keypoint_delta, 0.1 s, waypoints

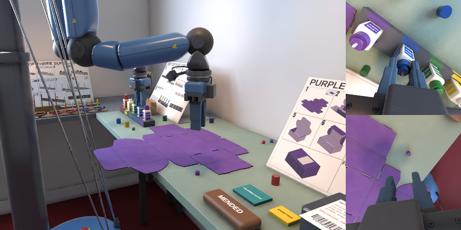R 69 220 777, 0 100 0, -39 0 -92, 30. L -156 278 1352, 0 100 0, -79 0 61, 23. Base. Camera 366, 0 24 97, 100 1 0

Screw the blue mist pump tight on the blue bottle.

R500500500500500500500500500 L500499500488501509513501490 B500500501
